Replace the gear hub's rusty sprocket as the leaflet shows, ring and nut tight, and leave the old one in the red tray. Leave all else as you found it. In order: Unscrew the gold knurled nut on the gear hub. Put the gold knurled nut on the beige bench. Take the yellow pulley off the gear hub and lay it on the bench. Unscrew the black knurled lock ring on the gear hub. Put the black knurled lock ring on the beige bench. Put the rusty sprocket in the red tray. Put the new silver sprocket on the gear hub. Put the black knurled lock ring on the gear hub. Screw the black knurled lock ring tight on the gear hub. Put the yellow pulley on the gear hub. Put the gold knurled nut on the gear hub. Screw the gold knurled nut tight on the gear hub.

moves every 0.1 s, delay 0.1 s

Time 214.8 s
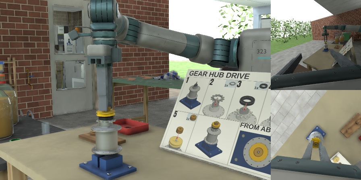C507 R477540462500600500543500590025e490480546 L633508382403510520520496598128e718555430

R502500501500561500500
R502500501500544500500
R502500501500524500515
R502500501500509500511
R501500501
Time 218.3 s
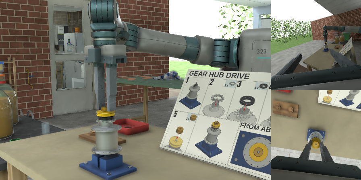C507 R477540462500600500578500437036e489486546 L633508382403510520520496598128e718555430

R500499501500493500500
hold
hold
R501499501500500500464
hold
hold
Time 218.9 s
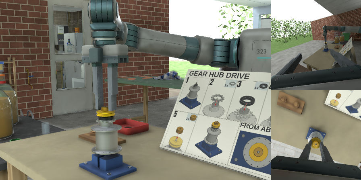C507 R477540462500600500581500442036e489486546 L633508382403510520520496598128e718555430

hold
R501499501500504500500
R501499501500523500500
R501499501500545500500
R501499501500561500500
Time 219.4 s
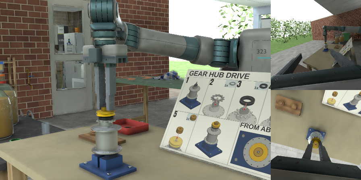C507 R477540462500600500565500424025e489486546 L633508382403510520520496598128e718555430

R501499502500567500500
R501499502500568500500
R501499502500568500500e502495498
R501499501500568500500
R501499501500569500500
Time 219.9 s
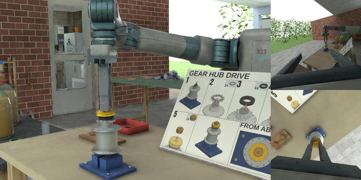C507 R477540462500600500480500402025e489486546 L633508382403510520520496598128e718556430

R501499501500569500500
R501499501500569500500
R501500501500568500500
R501500501500568500500
R501500501500569500500
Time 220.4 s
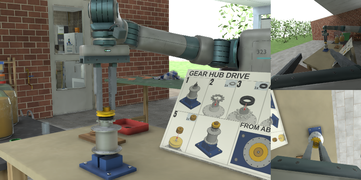C507 R477540462500600500402500478025e489484546 L633508382403510520520496598128e718556430

R501500501500569499500e502496496
R501500501500569499500
R501500501500568500500
R501500501500568500500
R501500501500568500500
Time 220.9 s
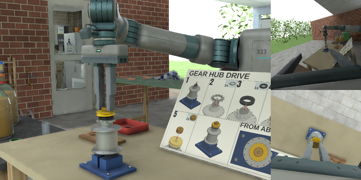C507 R477540462500600500432500573025e490482546 L633508382403510520520496598128e718556430

R501500501500569500500
R501500501500569500500
R501500501500569500500e502496497
R501499501500569500500
R500499501500569500500
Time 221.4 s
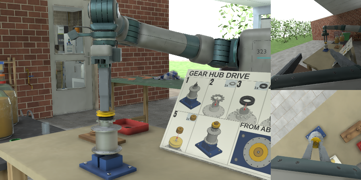C507 R477540462500600500529500596025e490480546 L633508382403510520520496598128e718555430

R500499501500569500500
R500500501500570500500
R501500501499566500500e502495498
R500500501500547500500
R500500502500525500500
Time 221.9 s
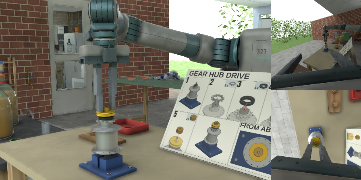C507 R477540461500600500593500537025e490479546 L633508382403510520520496598128e718555430

hold
hold
hold
R501499501500500500526
hold
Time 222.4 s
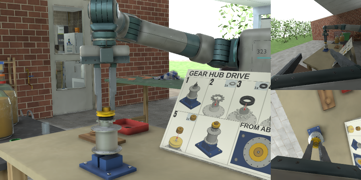C507 R477540462500600500597500525024e490478546 L633508382403510520520496598128e718555430

hold
hold
R500498501
R500491501
R500482502499499500500
R499471507498495502500
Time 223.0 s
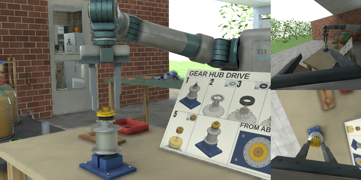C507 R477540462500600500597500525050e491478546 L633508382403510520520496598128e718555430

R498464514497490504506
R497465528496485507500
R496471541495482509508
R496479551495480510500
R495484556496479510507
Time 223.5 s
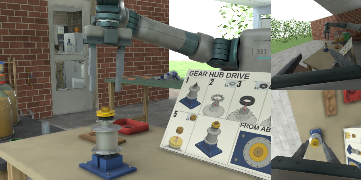C507 R476526472491599494590511542064e487472563 L633508382403510520520496598128e718556430

R496487554497479510500
R496488549498479510507
R497489542498480511500
R497489535499481511503
R497491526499483510500e500505531
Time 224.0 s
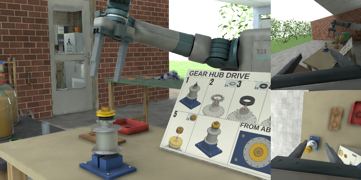C507 R474520493478596484569527567081e484475588 L633508382403510520520496598128e718555430

R497493518500486508500e501502522
R498496510500492505500
hold
hold
hold
